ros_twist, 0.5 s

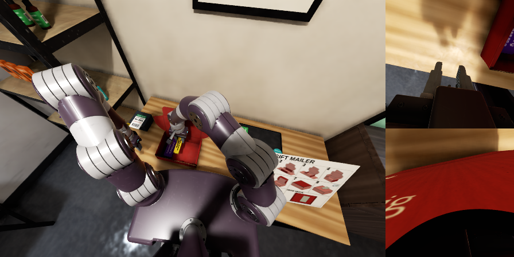R 354 130 115, 0 0 -100, -12 -99 0, 29. L 268 365 128, 0 1 -100, -12 -99 -1, 30. Base. Camera 11 12 807, 53 6 -85, 12 -99 0

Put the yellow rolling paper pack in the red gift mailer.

right_twist: {linear: {x: 0.000, y: 0.005, z: -0.082}, angular: {x: 0.00, y: 0.00, z: 0.02}}
right_gripper: {position: 0.023}
left_twist: {linear: {x: 0.000, y: -0.001, z: 0.001}, angular: {x: 0.00, y: 0.00, z: 0.00}}
left_gripper: {position: 0.030}
cmd_vel: {linear: {x: 0.000, y: 0.000}, angular: {z: 0.000}}
